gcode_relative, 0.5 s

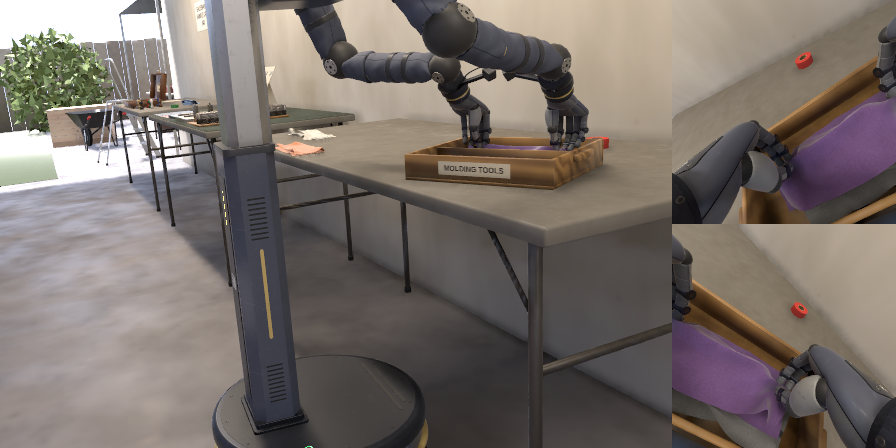R 561 -193 849, -4 7 -100, 85 52 0, 0, tips 16 43 122, 21 58 125, 4 57 125, -12 53 121, -27 55 109. L 461 -28 850, 4 -7 -100, -85 -52 0, 0, tips 16 -43 122, 21 -57 125, 4 -54 125, -13 -52 122, -28 -54 109. Base. Camera -362 -1419 1086, 29 92 -25, 94 -32 -8

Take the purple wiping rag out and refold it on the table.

T1 G91 G1 X-5.5 Y-4.0 Z37.8 A1.1 B-1.7 C-0.1 S0.0
T1 M100 (thumb) 0.0 1.4 0.4
T1 M100 (index) 0.4 -0.9 1.0
T1 M100 (middle) 0.9 -1.5 0.1
T1 M100 (ring) 0.0 -1.2 0.0
T1 M100 (little) 0.0 -2.1 0.0
T2 G91 G1 X-5.9 Y-4.0 Z39.1 A1.3 B-1.8 C0.0 S0.3
T2 M100 (index) 0.3 0.9 -0.2
T2 M100 (middle) -0.1 1.1 -0.7
T2 M100 (ring) 0.0 1.0 0.0
T2 M100 (little) 0.0 0.9 0.0
